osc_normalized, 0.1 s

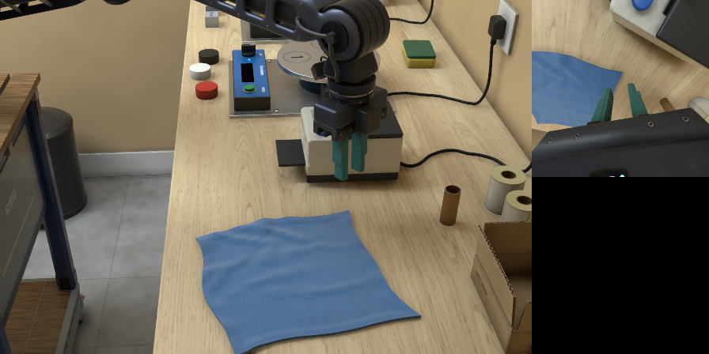R -409 -939 993, -5 -3 -100, 62 -79 0, 27. Camera -1291 -765 1574, 83 -4 -56, -5 -100 -1

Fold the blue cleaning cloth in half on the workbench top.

[0.000, 0.000, 0.000, 0.000, 0.000, 0.000, 0.51]
